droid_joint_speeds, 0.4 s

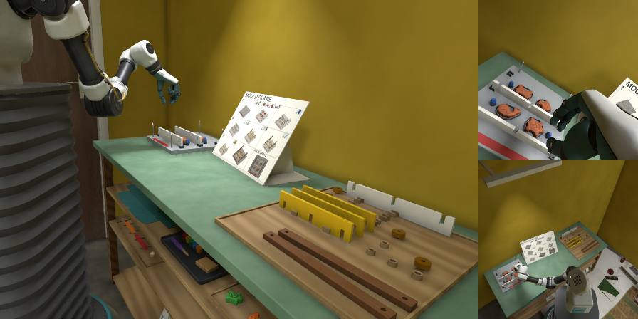R joints 28 4 97 -24 -96 47, 537 -327 991, 8 2 -100, 57 -82 3, 17, tips 15 31 124, 24 63 125, 7 63 125, -10 40 66, -21 39 59. Torso joints 395. Base. Camera -821 -648 1126, 96 0 -27, 2 -100 5

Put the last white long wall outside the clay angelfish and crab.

[-0.01, 0.02, 0.02, 0.02, -0.01, 0.00, 0.82, 0.000, 0.000, 0.000, 0.000, 0.000, 0.000, 0.000, 0.000, 0.000, 0.000, 0.000, 0.000, 0.000, 0.000, 0.000, 0.000, -0.033, -0.039, -0.037]
